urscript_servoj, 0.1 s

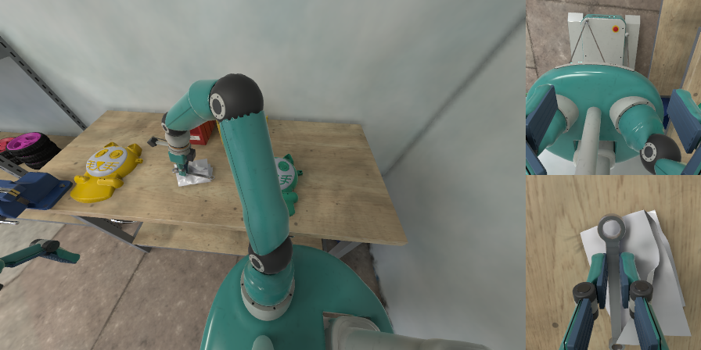R joints 36 11 105 -11 41 -30, 420 -482 962, 25 -1 -97, -3 -100 0, 11. L joints -50 29 67 -13 99 50, 367 -56 1204, 0 0 -100, 0 -100 0, 96. Torso joints 528. Camera 68 -75 1498, 6 -61 -79, -100 -9 0
servoj([0.6287, 0.1920, 1.8308, -0.1909, 0.7073, -0.5227]) # right
rq_move(226) # right
servoj([-0.8792, 0.5089, 1.1693, -0.2207, 1.7314, 0.8729]) # left
rq_move(0) # left
set_torso([0.528])

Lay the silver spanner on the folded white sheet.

servoj([0.6104, 0.2581, 1.7471, -0.2511, 0.8062, -0.4919]) # right
rq_move(236) # right
servoj([-0.8787, 0.5100, 1.1680, -0.2206, 1.7318, 0.8724]) # left
